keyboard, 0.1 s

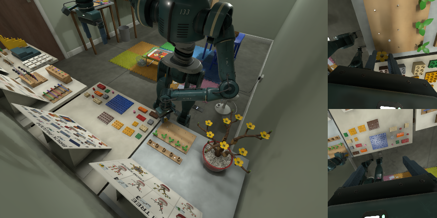R -332 325 741, 0 100 0, -83 0 56, 110. L 13 743 552, 0 100 0, -83 0 -56, 31. Base. Camera 779, 0 76 65, 100 -1 0

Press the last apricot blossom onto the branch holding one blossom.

L> d2 r18 s4 x4
